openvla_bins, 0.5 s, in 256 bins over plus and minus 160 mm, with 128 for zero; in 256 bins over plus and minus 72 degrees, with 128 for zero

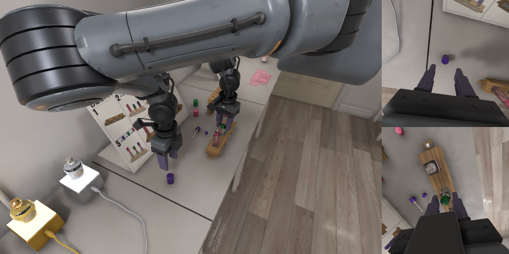R 137 -7 888, -1 77 64, 79 40 -46, 34. L -73 109 693, 0 77 64, 46 -57 68, 46. Camera 1440, 0 -77 -64

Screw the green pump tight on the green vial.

129 128 128 128 128 128 67 128 128 128 128 128 128 124
